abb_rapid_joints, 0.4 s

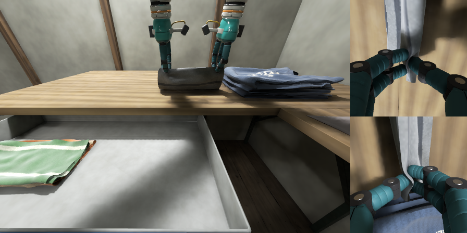R joints 98 44 -57 63 75 -89 38, 674 -165 917, 20 4 -98, 98 0 20, 0, tips 0 -7 143, 12 7 145, -12 8 145. L joints 107 28 -67 52 -102 85 -134, 671 33 916, 20 -4 -98, -98 0 -20, 0, tips 0 8 143, 12 -8 145, -12 -8 145. Torso joints 423. Base. Head 0 30. Camera 192 0 980, 87 0 -50, 0 -100 0
T_ROB_R: MoveAbsJ [98.2,43.7,-56.9,63.0,74.5,-88.7,38.0], vmax, fine, tool0;
T_ROB_R: g_MoveTo 0.0;
T_ROB_R: Set_thumb [0.0,-6.5,143.5];
T_ROB_R: Set_index [11.5,6.6,145.3];
T_ROB_R: Set_middle [-11.5,8.0,145.2];
T_ROB_L: MoveAbsJ [107.5,28.1,-66.7,51.7,-102.1,84.7,-134.0], vmax, fine, tool0;
T_ROB_L: g_MoveTo 0.0;
T_ROB_L: Set_thumb [0.0,8.3,143.4];
T_ROB_L: Set_index [11.5,-7.9,144.9];
T_ROB_L: Set_middle [-11.5,-8.1,145.2];
Set_torso [422.7];
Set_base [0.0,0.0,0.0];
Set_head [-0.1,30.0];

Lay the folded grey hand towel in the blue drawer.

T_ROB_R: MoveAbsJ [101.4,48.1,-56.5,75.3,76.4,-92.4,46.7], vmax, fine, tool0;
T_ROB_R: Set_thumb [0.0,3.1,139.0];
T_ROB_R: Set_index [11.5,-1.4,141.9];
T_ROB_R: Set_middle [-11.5,-1.0,141.2];
T_ROB_L: MoveAbsJ [109.0,37.4,-64.9,68.5,-101.1,89.2,-126.2], vmax, fine, tool0;
T_ROB_L: Set_thumb [0.0,-1.6,138.9];
T_ROB_L: Set_index [11.5,0.1,141.6];
T_ROB_L: Set_middle [-11.5,-0.4,142.2];
Set_torso [421.5];
Set_base [0.0,0.1,0.0];
Set_head [-0.1,30.1];
